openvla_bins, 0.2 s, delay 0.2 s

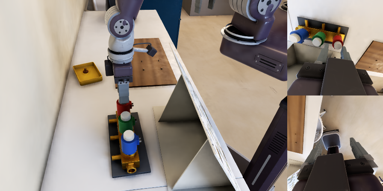R 304 -439 1124, -2 78 62, 77 -39 51, 94. L -63 -5 685, -2 78 62, -18 -61 77, 42. Base. Camera 571, 2 -78 -63

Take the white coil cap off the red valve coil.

128 128 128 128 128 128 255 128 128 128 128 128 128 114 128 128 128
